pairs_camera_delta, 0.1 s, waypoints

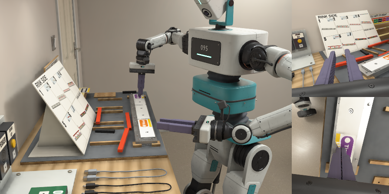R -29 -16 1759, -6 96 28, -99 -4 -10, 0. L 54 90 1115, -94 -9 32, 33 -27 90, 24. Base. Camera 531, -1 -96 -28

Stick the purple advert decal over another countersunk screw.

R: position x=-1 y=+1 z=+0 rotation rx=+0.5 ry=+1.1 rz=-3.6 | L: rotation rx=-0.5 ry=+0.4 rz=-0.2 | base forward=+0 left=+0 turn_left=+0.0
